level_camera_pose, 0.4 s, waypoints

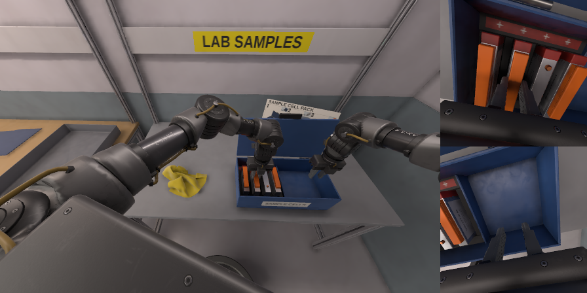R 435 579 361, 0 100 0, 100 0 -3, 31. L 180 635 394, 0 100 0, 100 0 -4, 21. Base. Head 22 47. Camera 1551, 0 73 68, 100 0 0
R609645340500600500600500497031 L545659348500600500600500496021 B500500500 E500500

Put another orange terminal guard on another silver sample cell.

L545659348500600500600500496008
